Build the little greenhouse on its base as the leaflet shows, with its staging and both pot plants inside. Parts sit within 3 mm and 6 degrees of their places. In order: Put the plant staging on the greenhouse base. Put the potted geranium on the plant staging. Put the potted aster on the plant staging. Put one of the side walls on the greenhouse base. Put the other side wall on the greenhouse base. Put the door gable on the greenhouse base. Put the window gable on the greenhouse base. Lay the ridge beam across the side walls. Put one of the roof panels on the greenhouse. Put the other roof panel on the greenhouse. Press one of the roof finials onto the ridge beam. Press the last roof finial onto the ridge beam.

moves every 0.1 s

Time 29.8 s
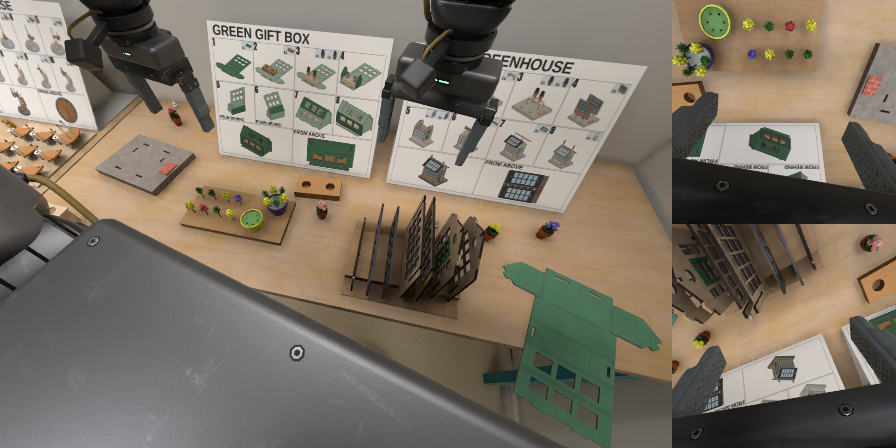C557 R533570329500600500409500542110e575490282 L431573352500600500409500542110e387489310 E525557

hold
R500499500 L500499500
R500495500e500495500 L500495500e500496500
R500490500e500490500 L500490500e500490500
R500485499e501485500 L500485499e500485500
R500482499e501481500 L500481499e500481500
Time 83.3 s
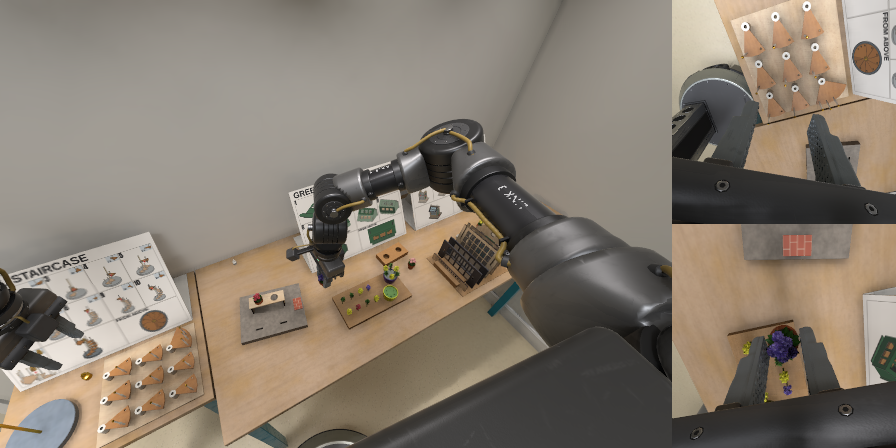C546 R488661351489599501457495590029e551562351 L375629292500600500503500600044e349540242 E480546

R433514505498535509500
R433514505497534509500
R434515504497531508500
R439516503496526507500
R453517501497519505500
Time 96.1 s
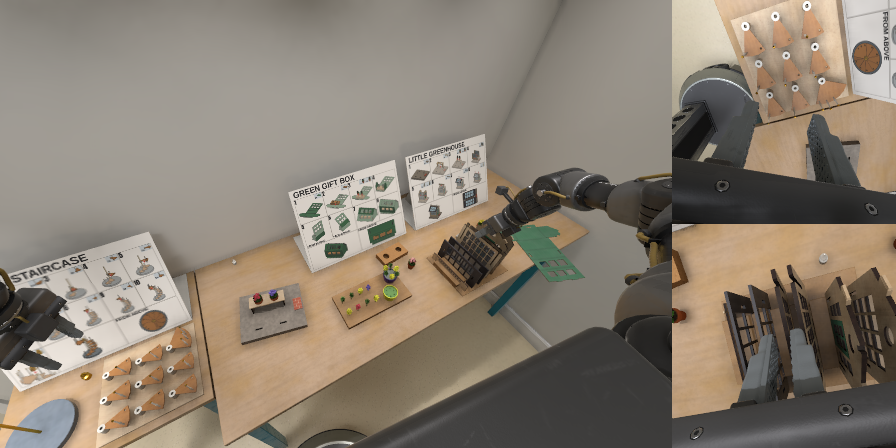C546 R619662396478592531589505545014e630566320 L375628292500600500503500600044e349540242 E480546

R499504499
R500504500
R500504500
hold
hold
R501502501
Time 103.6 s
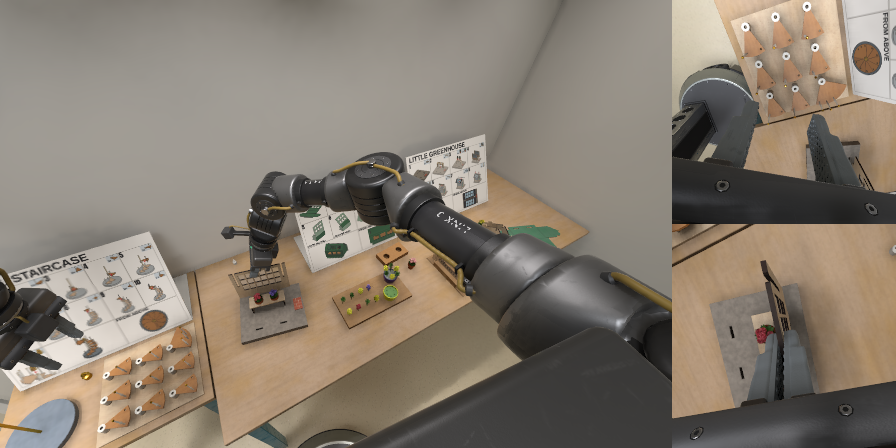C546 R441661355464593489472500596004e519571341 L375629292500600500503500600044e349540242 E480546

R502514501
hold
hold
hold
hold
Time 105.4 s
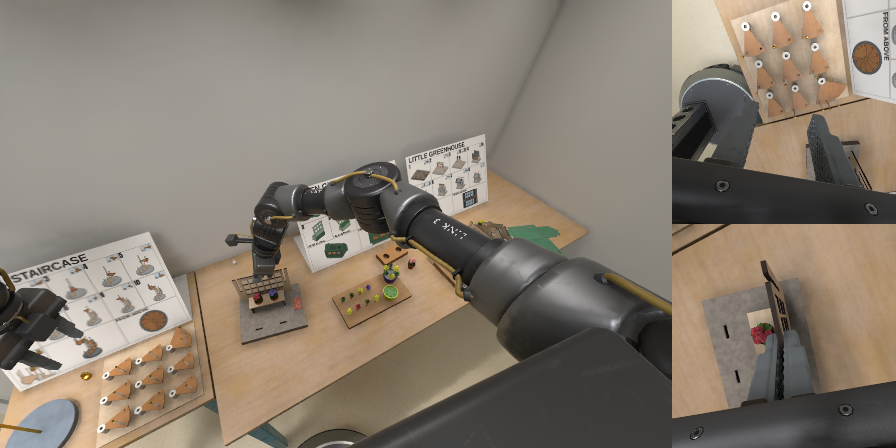C546 R441666354464593490472500596004e519575340 L375629292500600500503500600044e349540242 E480546

R500503500
R501506499
R501509499
R500508500
R500505500
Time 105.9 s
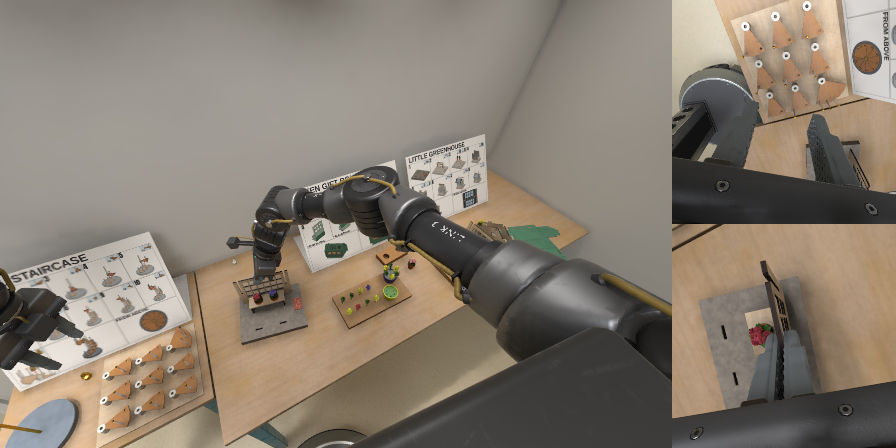C546 R441668355464593489472500596004e518577339 L375628292500600500503500600044e349540242 E480546

hold
hold
hold
R500503500499500500517
hold
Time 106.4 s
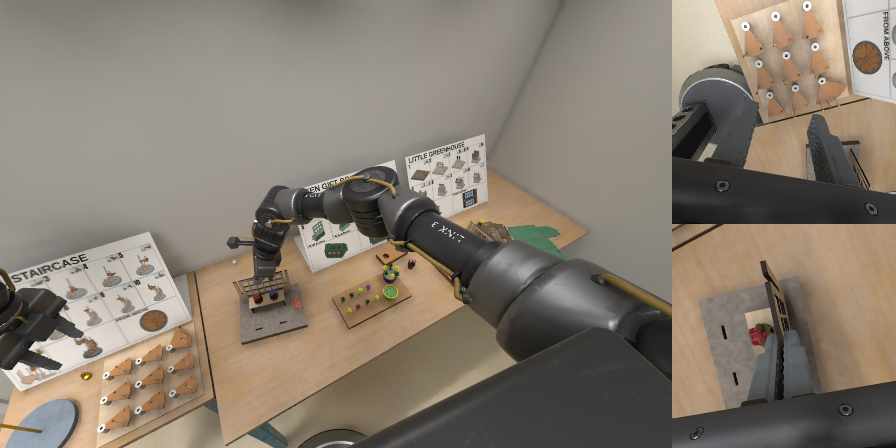C546 R441668355464593489472500596004e518577339 L375629292500600500503500600044e349540242 E480546

hold
hold
hold
hold
hold
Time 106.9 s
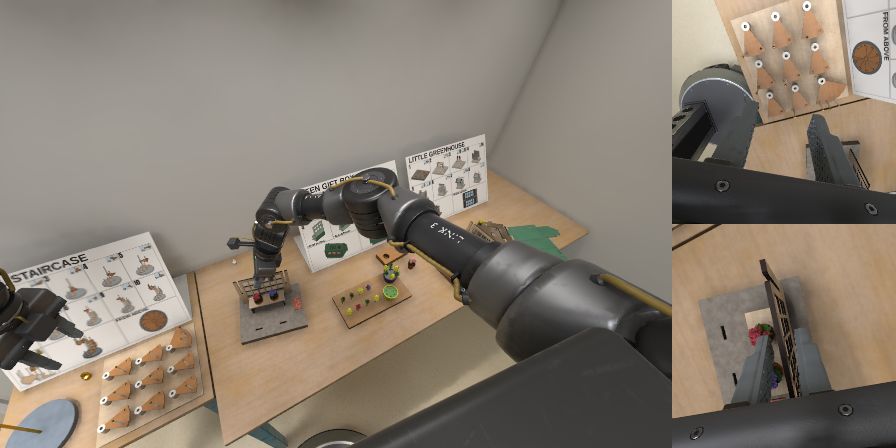C546 R441669354464593489472501596021e518578339 L375628292500600500503500600044e349540242 E480546

hold
hold
R502483500
R508468501
R528463507
R552473513
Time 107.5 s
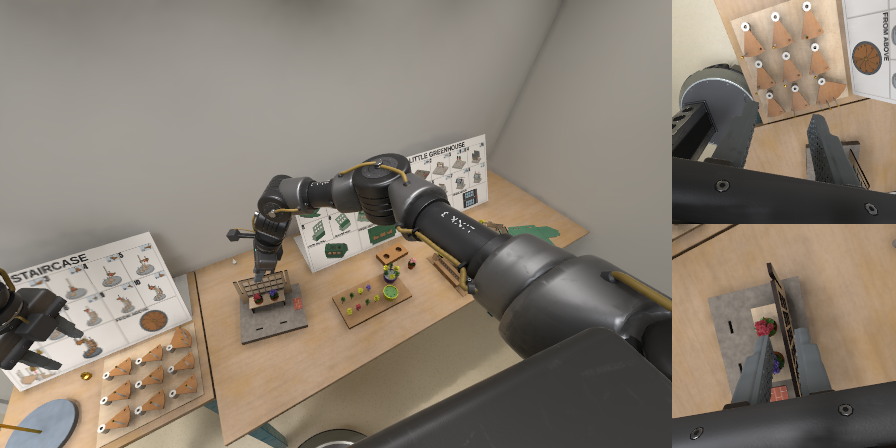C546 R445660355464593489472500596021e525572344 L375629292500600500503500600044e349540242 E480546

R568483518500503499500
R574491519499506499500
R574497519499510498500
R571499518499512497500
R569500517499514497500
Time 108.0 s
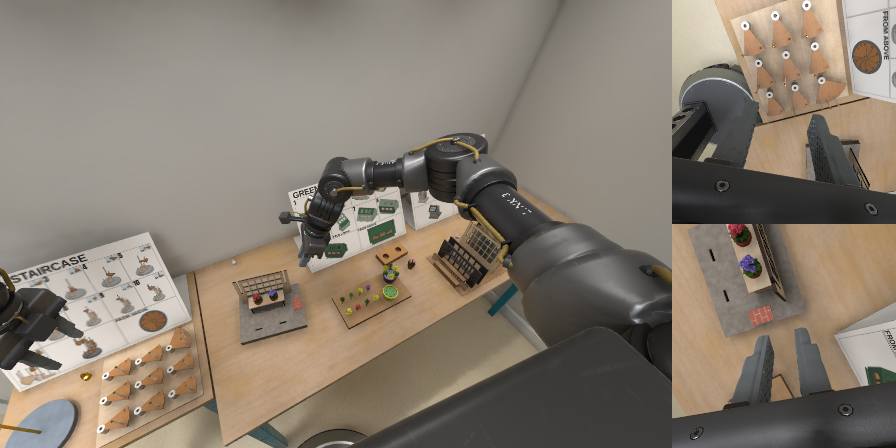C546 R478655364465593494484501599021e557567351 L375628292500600500503500600044e349540241 E480546

R569499516499515497500
R571499516499516498500
R571499516499517498500
R570501516499518498500e555494487
R569502515500519498500
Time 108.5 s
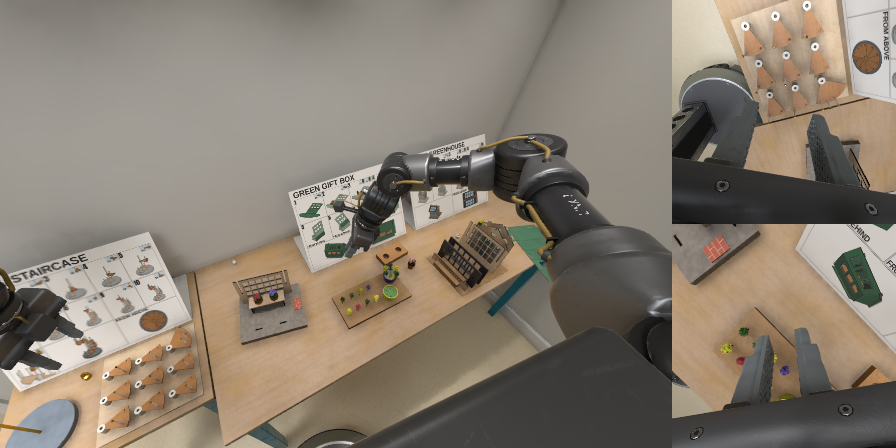C546 R512655372468595502512502599021e586565348 L375628292500600500503500600044e349540242 E480546

R569501515500519498500
R570501516500519498500
R570501516500519499500
R569501516500520500500
R569499516501520500500
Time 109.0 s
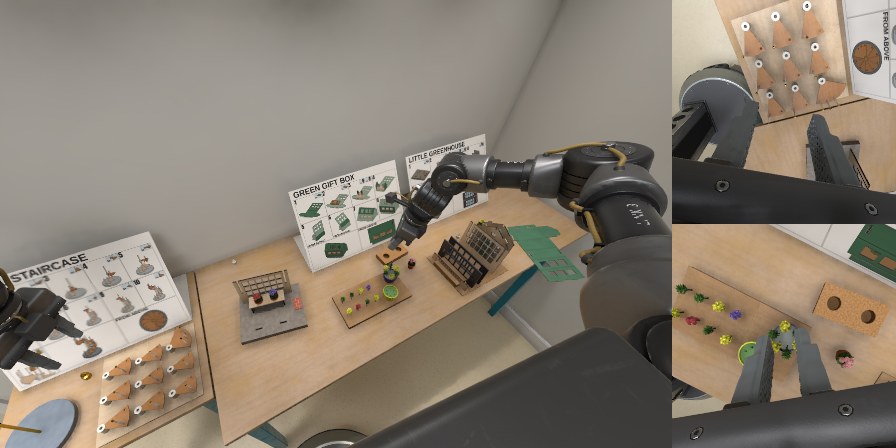C546 R546655380472595512543502590021e610563337 L375628292500600500503500600044e349540242 E480546

R570498517501519500500e535494475
R571498517501519500500
R570498517501519501500
R571499517501518502500
R573498517501518502500
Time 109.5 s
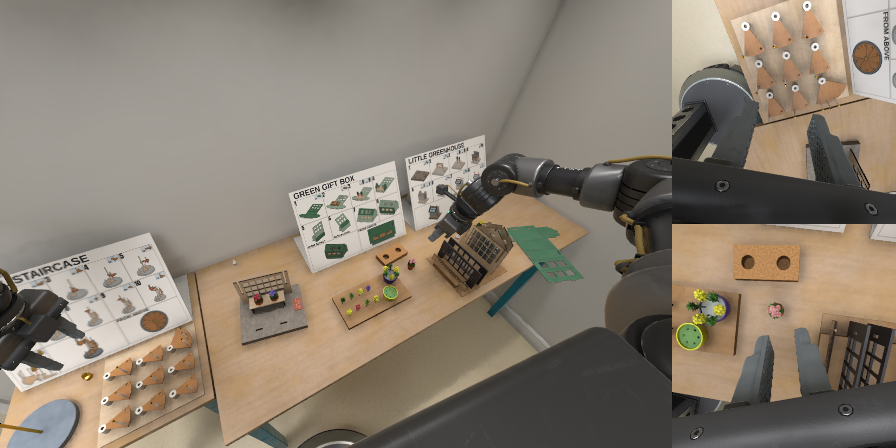C546 R580655389476595522569502572021e625563325 L375629292500600500503500600044e349540242 E480546

R572498517501517502500
R569498517502515502500
R569499518502514501500
R566500517502513501500
R557502515501511501500
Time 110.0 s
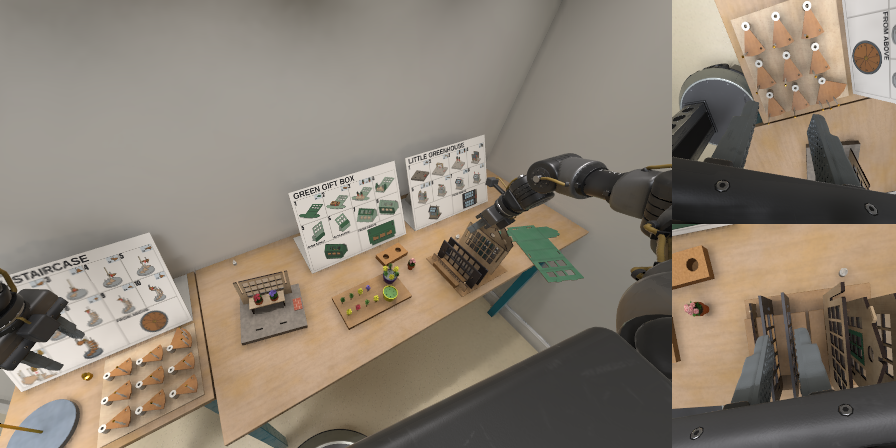C546 R614655397479593530585503552021e630563320 L375629292500600500503500600044e349540242 E480546

R544505510501508501500
R526511506
R510515502
R501512500
hold
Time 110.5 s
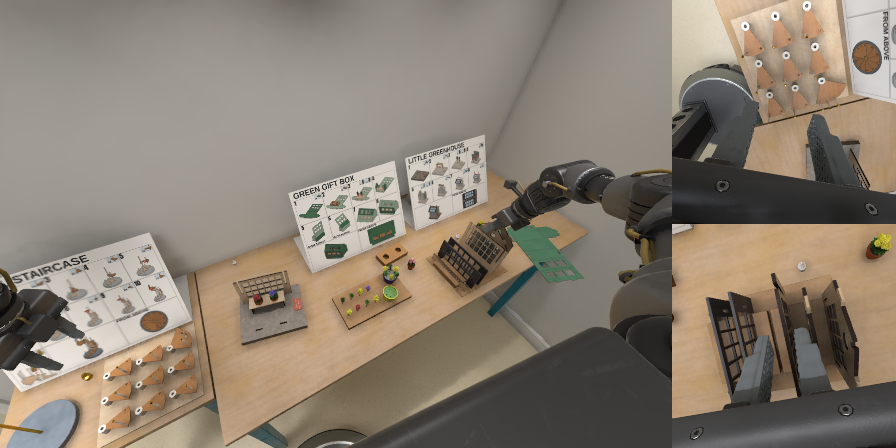C546 R626660400480593532589503546021e628567322 L375629292500600500503500600044e349540242 E480546

hold
hold
R500507501500500500496
R500514502500500501500
R499517501
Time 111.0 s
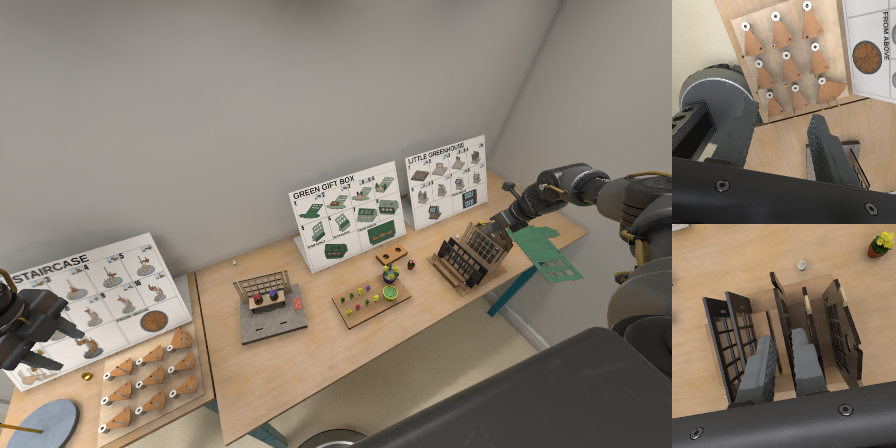C546 R626662400480593532589504546017e626569323 L375629292500600500503500600044e349540242 E480546

R500515500
R500513499
R500513498
R500511499
R500509500
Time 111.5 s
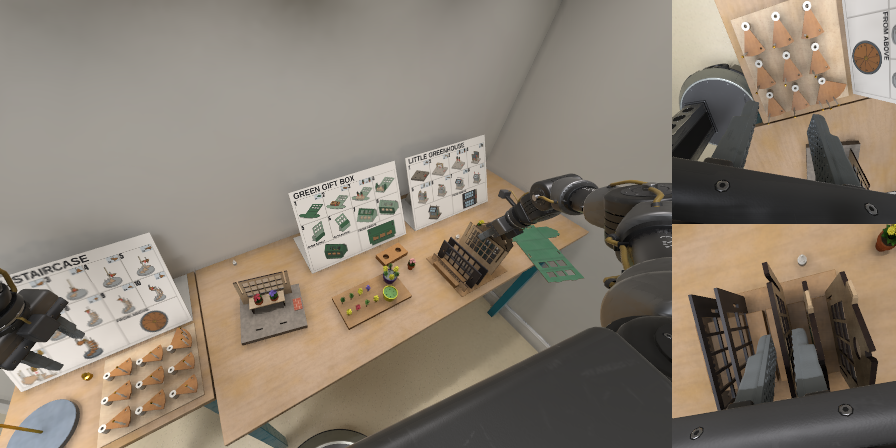C546 R626669400479593532589504546017e624573324 L375629292500600500503500600044e349540242 E480546

R500505500
hold
hold
hold
R500500500500500500484
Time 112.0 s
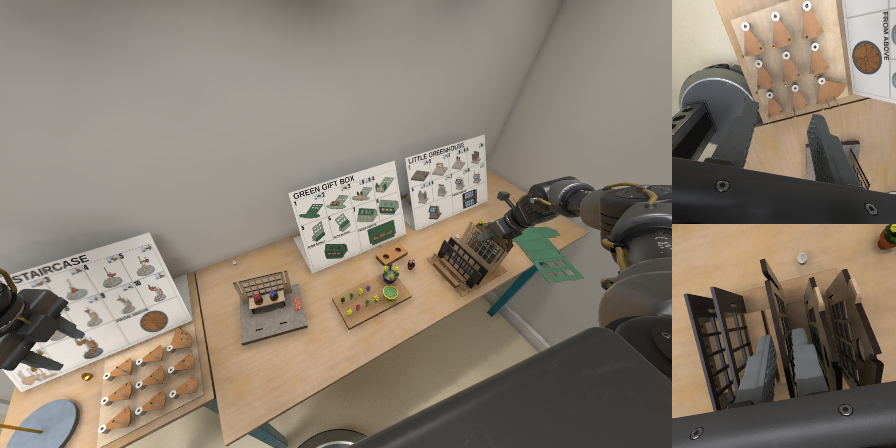C546 R626670400479593532589504546017e623574325 L375629292500600500503500600044e349540242 E480546

hold
R500500500
hold
hold
hold
R501485500
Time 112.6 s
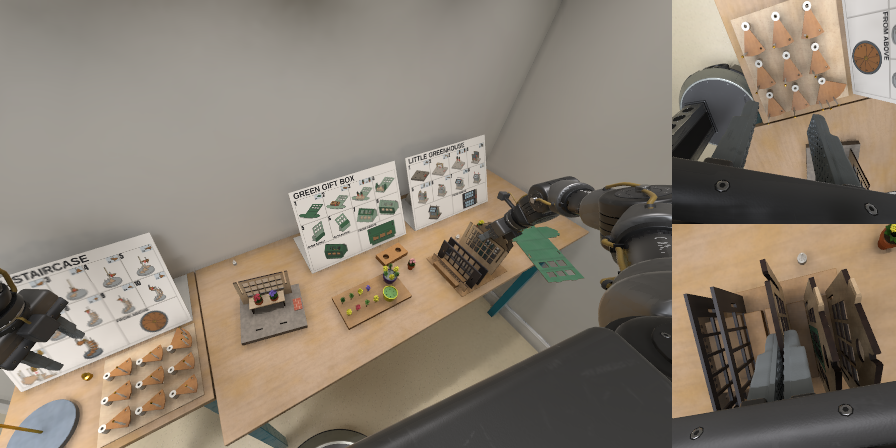C546 R626670400479593532589504546004e623574325 L375629292500600500503500600044e349540242 E480546

R500468500
R497447499500497499500
R488437496499492498500
R472439491498489498500e514464488
R455449486498488498500
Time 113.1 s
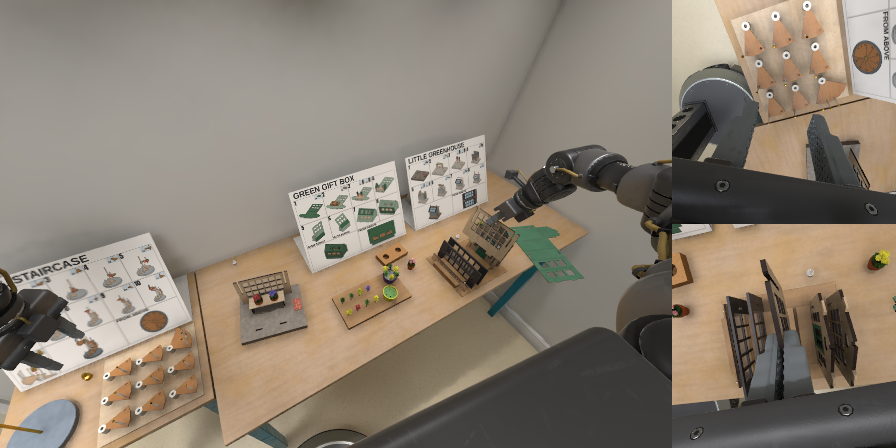C546 R622647399479593530585502553004e631560320 L375629292500600500503500600044e349540242 E480546

R441467482498487498500
R432480482498486499500
R428494480498485499500
R429501478499484499500
R429505476499484499500
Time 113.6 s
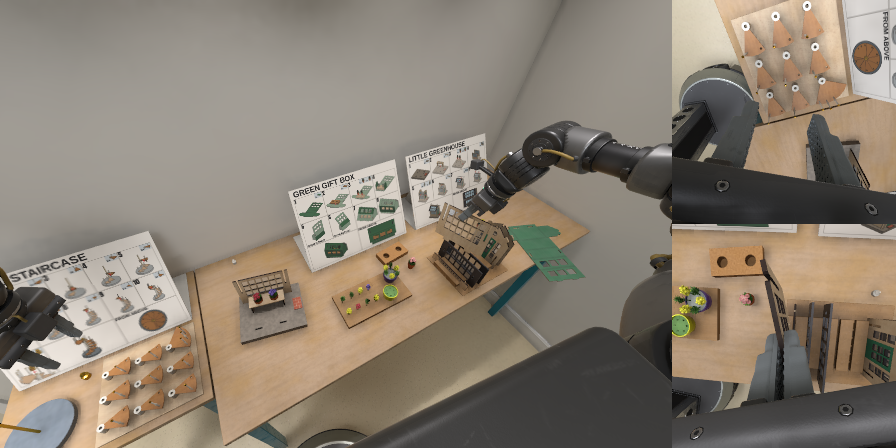C546 R591637390476594523570501571004e631554320 L375628292500600500503500600044e349539242 E480546

R429506475499483499500e483499518
R428506474499483499500
R428505473499482500500
R430505471499483500500
R432504471499482500500
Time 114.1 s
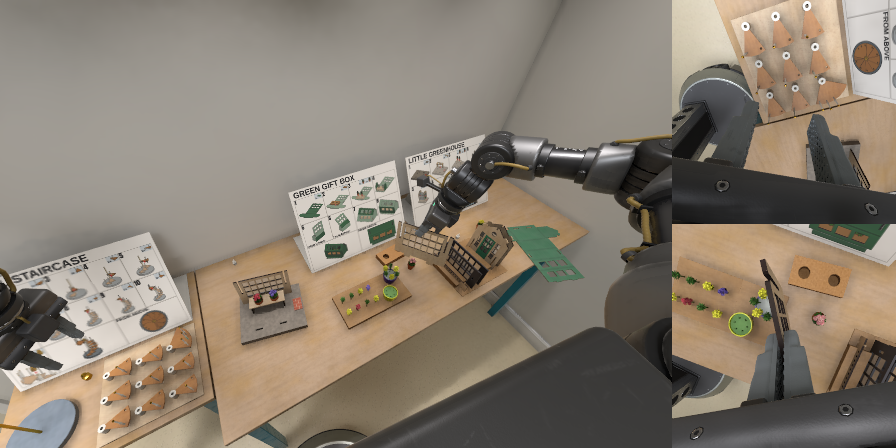C546 R557641377472595514547501588004e621556330 L375629292500600500503500600044e349540242 E480546

R433505469499482500500e465502526
R433506469499482501500
R433506470500483501500
R434506471500483501500
R434506472500483502500e451506523
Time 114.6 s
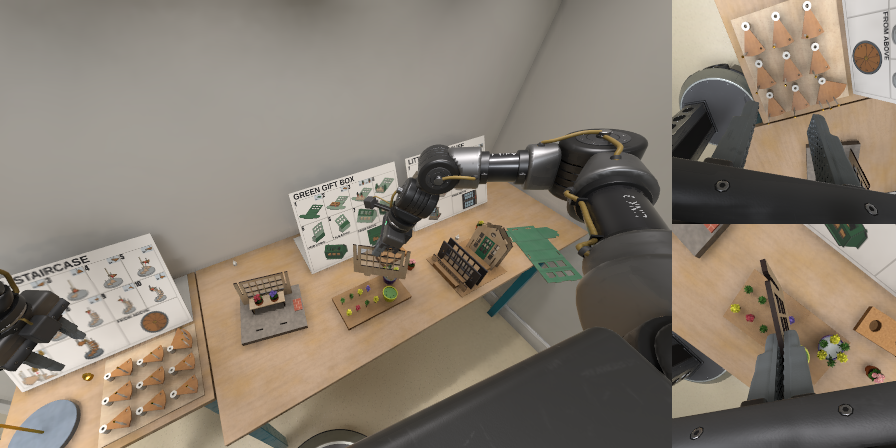C546 R524645362469595505520502598004e601560342 L375630292500600500503500600044e349541242 E480546

R433507470500483502500
R433508469500484502500
R432508470501485502500
R432509472501486502500
R431511473500486502500e435512507
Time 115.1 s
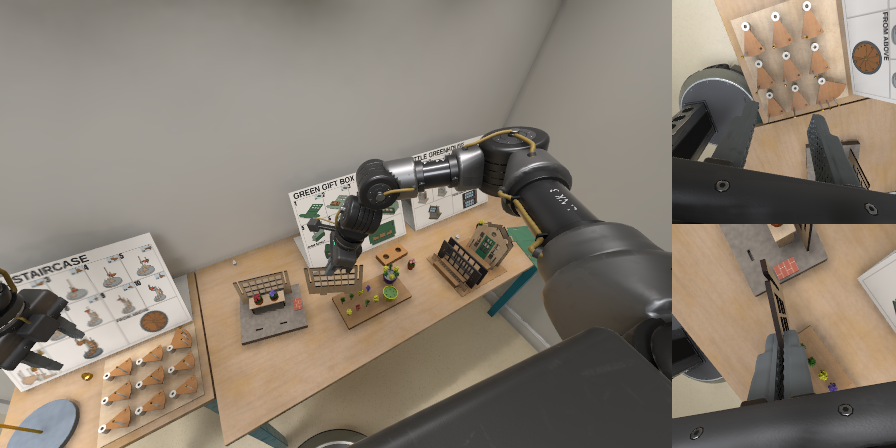C546 R492649348466594496493501600004e573564351 L375629292500600500503500600044e349540242 E480546

R431512474500487503500
R432513474501489503500
R433514474501491502500
R435515475501492502500
R446516479
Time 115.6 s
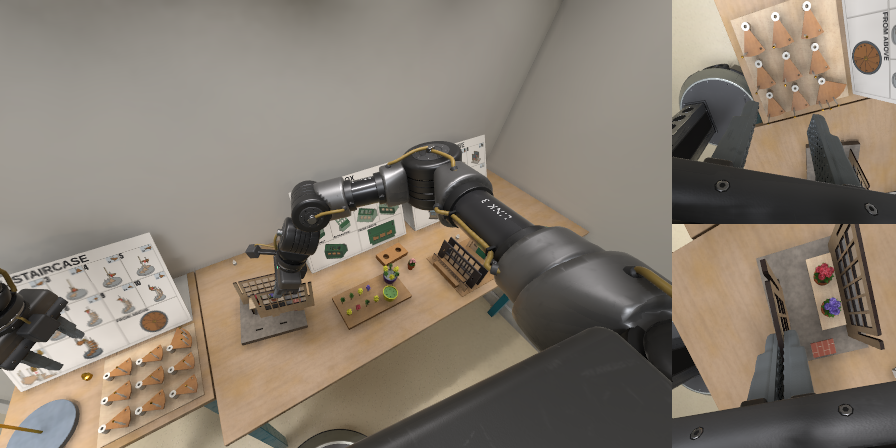C546 R458655335465593490474501597004e541571349 L375629292500600500503500600044e349540242 E480546

R461517485
R480519492
R494519497
R501513500
hold
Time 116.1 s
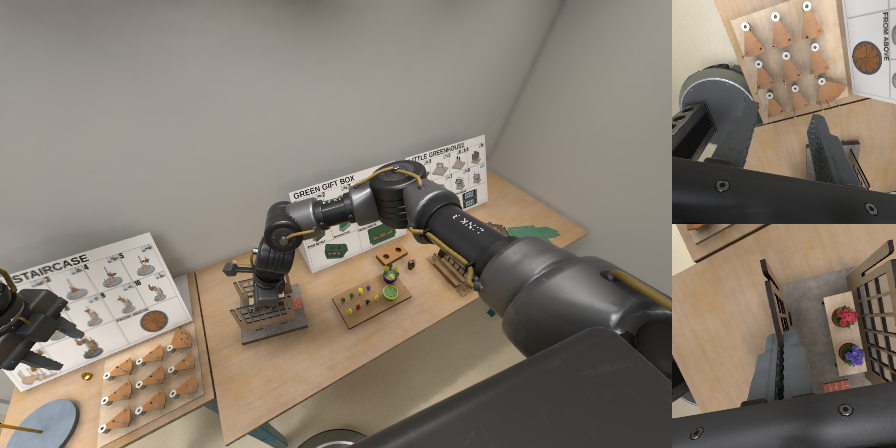C546 R448664331464593490473500596004e530577344 L375629292500600500503500600044e349540242 E480546

R501501500500500500500
R500500500
hold
R500501501
R500504501500499500500
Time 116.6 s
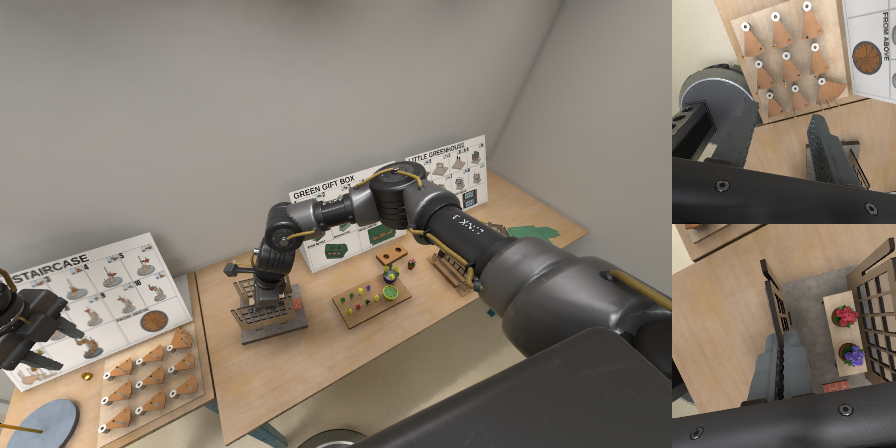C546 R448664331464593490473500596004e530577344 L375629292500600500503500600044e349540242 E480546

R501505501
hold
R500501500
hold
hold
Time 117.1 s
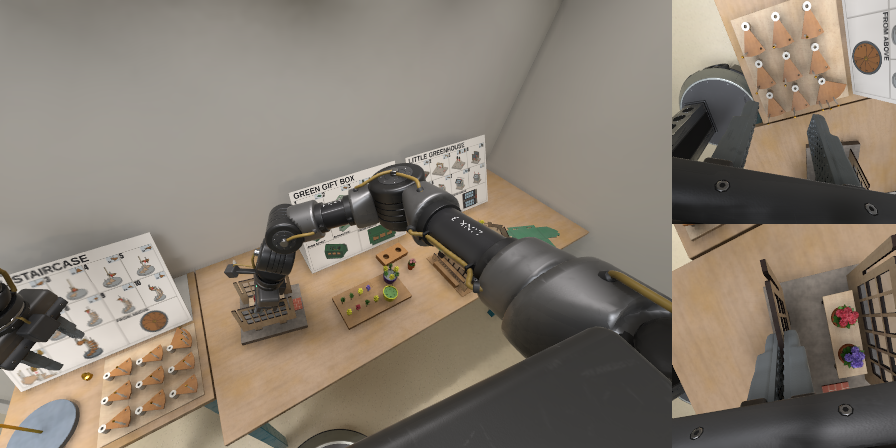C546 R448665331464593490472500596004e530578344 L375629292500600500503500600044e349540242 E480546

R501504500
R501507501500500501500
hold
R501502500
hold
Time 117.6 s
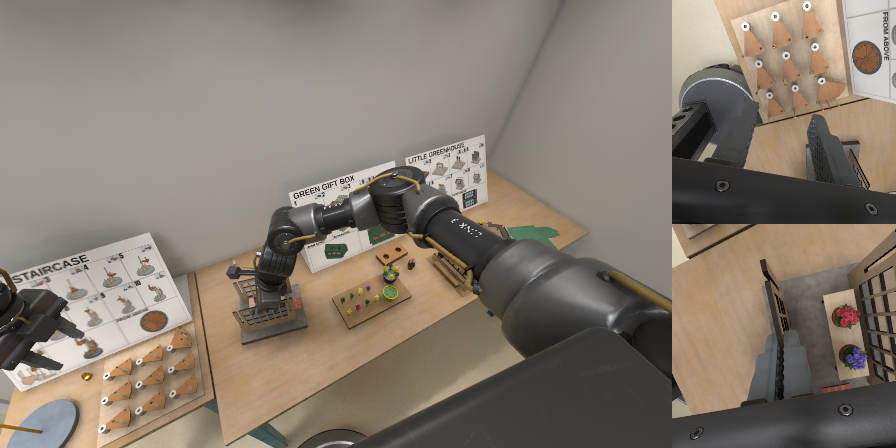C546 R448667331463592490472500596004e530580344 L375629292500600500503500600044e349540242 E480546

hold
hold
R501502500
R501504501
R501506501
R500506500
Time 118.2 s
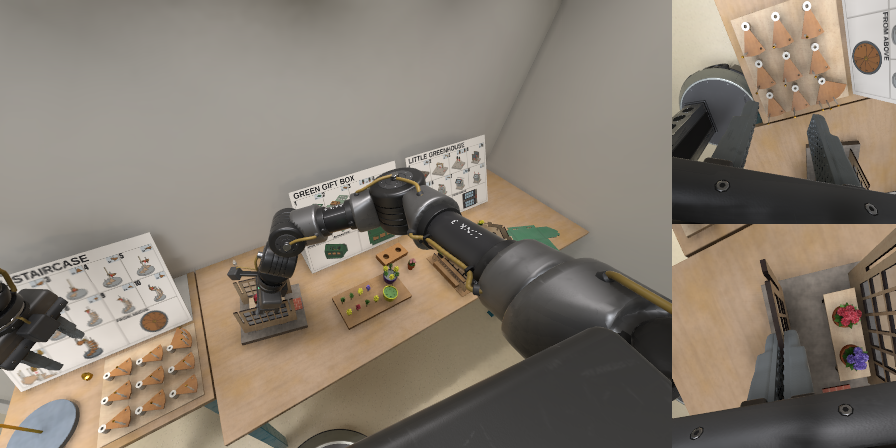C546 R448669332463592489472500596004e531581343 L375629292500600500503500600044e349540242 E480546

R500504500
hold
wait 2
R501501500500500500517
R501500500
R501499500
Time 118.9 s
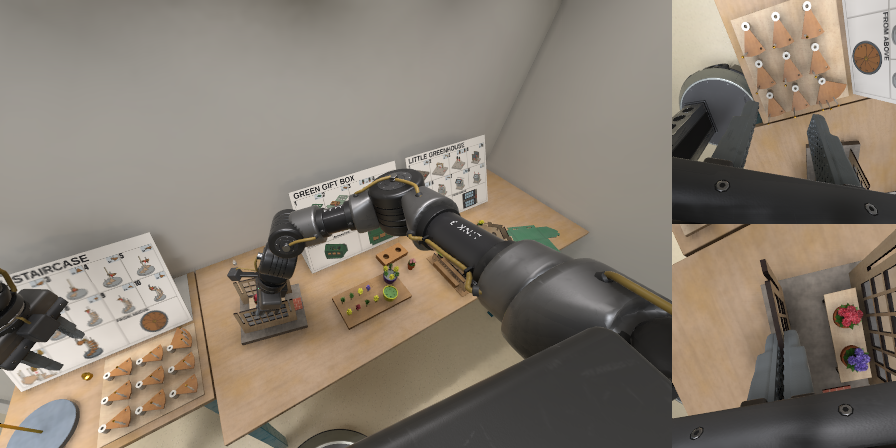C546 R448669331463593490472500596007e530581343 L375629292500600500503500600044e349540242 E480546

hold
hold
hold
hold
hold
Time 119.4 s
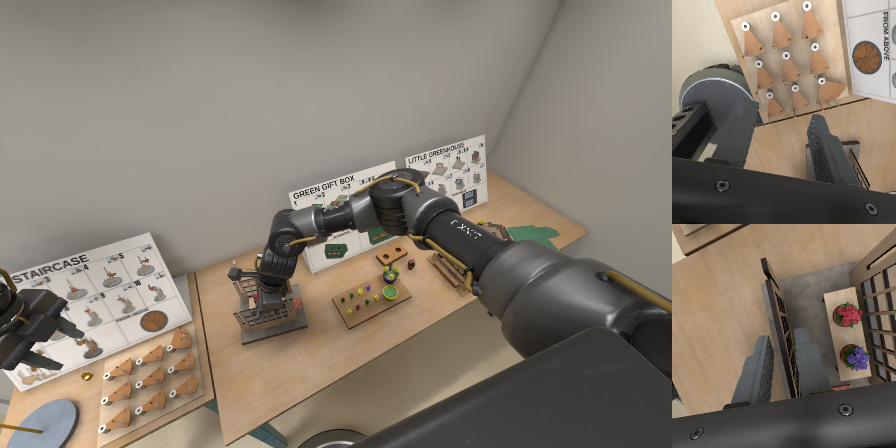C546 R448669331463592490472500596021e530581343 L375629292500600500503500600044e349540242 E480546

hold
R502482500e503486506
R508466502
R529463510
R551475517499501500500
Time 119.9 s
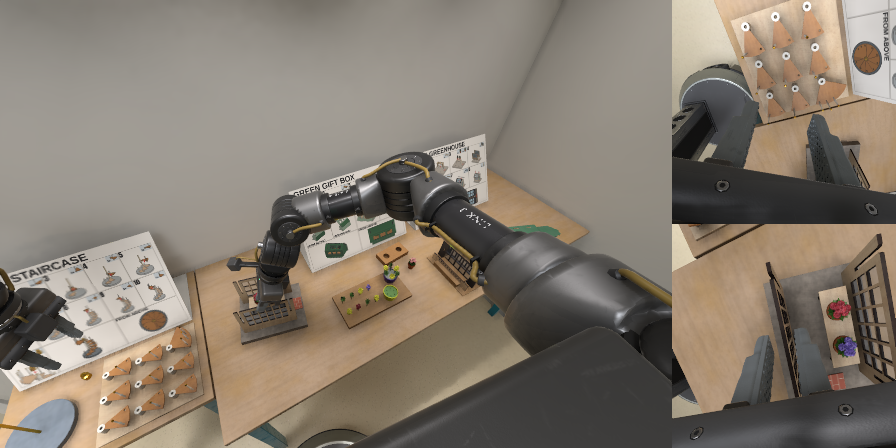C546 R452659333463592490472499596021e536573347 L375628292500600500503500600044e349540242 E480546

R566487524499504499500
R570493526499508498500
R570497526499511498500
R568498525499512497500
R568498525500514497500e562490495
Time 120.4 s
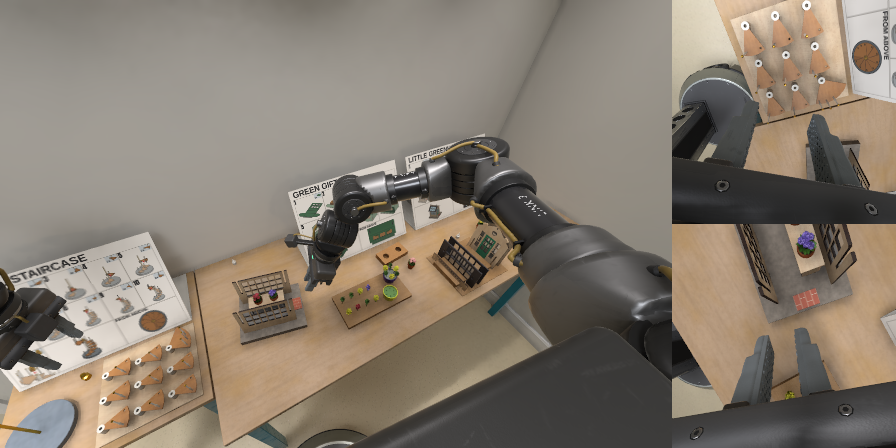C546 R485655345464593494486501599021e567568351 L375628292500600500503500600044e349540241 E480546

R567498526500515497500
R570498528500516497500
R570499528499517497500
R570497529500518498500
R568497530500518498500
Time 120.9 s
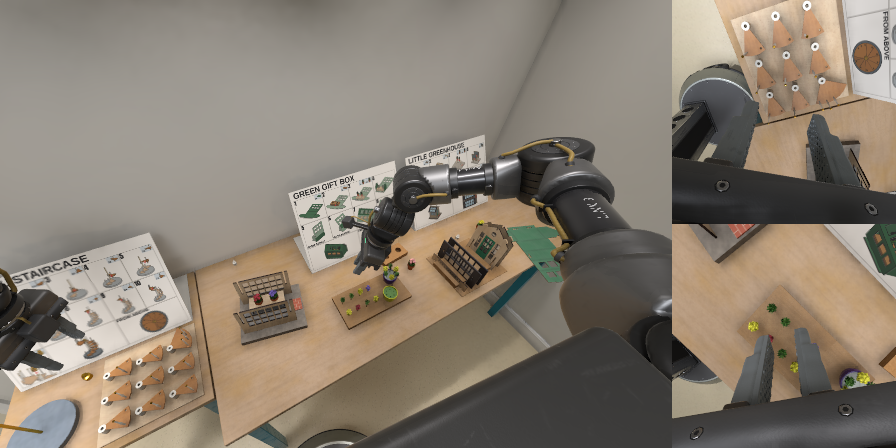C546 R518654358468595503513501599021e596565344 L375629292500600500503500600044e349540242 E480546

R569497530500519498500
R570496529500519498500e544490476
R572496529501519499500
R572496530501519499500
R571497529501520500500
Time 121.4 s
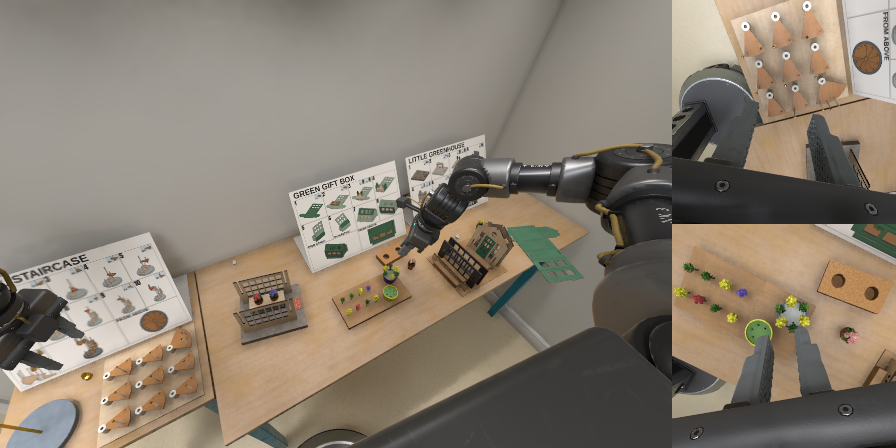C546 R553652373472595513544500590021e618561332 L375629292500600500503500600044e349540242 E480546

R568498528501519500500
R569497527502519500500
R570496526502519500500
R572495523502518501500
R573496521502517501500
